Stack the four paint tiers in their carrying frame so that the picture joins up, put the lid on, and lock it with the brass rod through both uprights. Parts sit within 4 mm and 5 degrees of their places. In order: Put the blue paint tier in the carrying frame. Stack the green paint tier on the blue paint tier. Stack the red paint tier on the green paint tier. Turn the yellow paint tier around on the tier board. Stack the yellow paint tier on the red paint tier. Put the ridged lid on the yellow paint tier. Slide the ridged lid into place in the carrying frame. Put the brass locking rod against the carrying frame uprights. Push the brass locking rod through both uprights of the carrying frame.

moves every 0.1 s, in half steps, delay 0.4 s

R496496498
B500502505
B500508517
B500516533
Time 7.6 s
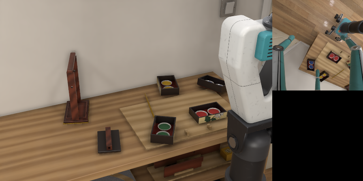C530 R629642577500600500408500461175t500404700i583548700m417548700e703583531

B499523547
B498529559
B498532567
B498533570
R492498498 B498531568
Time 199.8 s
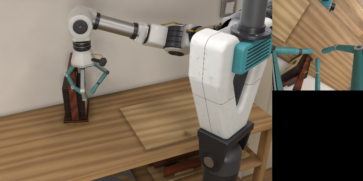C530 R447670537500600500414500448030t500478668i519511668m481511668e530623560

R554472474499504498500t500498500i502501500m499501500e522542494
R540480480t500493511i506504511m494504511
R521488489499502498500t500489525i510506525m490506525
Rt500491526i507504525m493504525
R502498496t500485517i512507517m487507517
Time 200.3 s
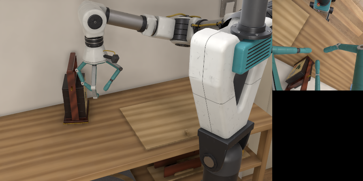C530 R458664531500600500412500453043t500472668i524514668m476514669e535618566

Rt500483507i514508508m486508507
Rt500481502i517510503m483510503
Rt500483501i516509501m484509501
Rt500483500i515509500m485509500
Rt500483500i515509500m485509500
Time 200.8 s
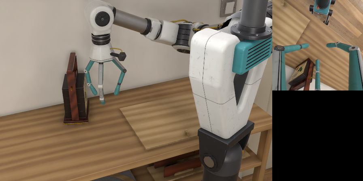C530 R463662529501600499411500454074t500456697i537522696m463521697e537623565

Rt500483500i515509500m485509500
Rt500487500i512507500m488507500
hold
hold
Rt500497500i503501500m497502500
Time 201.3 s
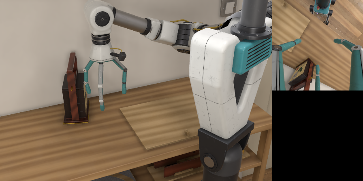C530 R464662529501600499411500454135t500425700i564537700m436537700e537623565

Rt500491500i507504500m493504500
hold
hold
hold
hold
hold
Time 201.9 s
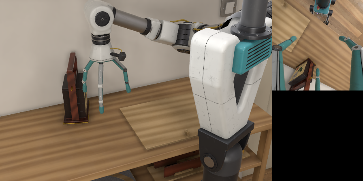C530 R464662529501600499411500454171t500408700i580546700m420546700e537623565

hold
hold
hold
hold
hold
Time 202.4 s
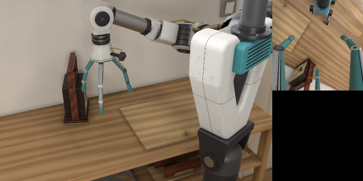C530 R464662529501600499411500454175t500403700i583548700m417548700e537623565

hold
hold
hold
hold
hold
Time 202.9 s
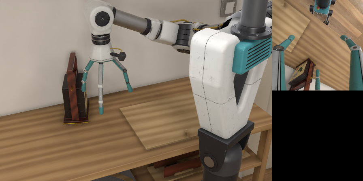C530 R464662529501600499411500454175t500403700i583548700m417548700e537623565

done
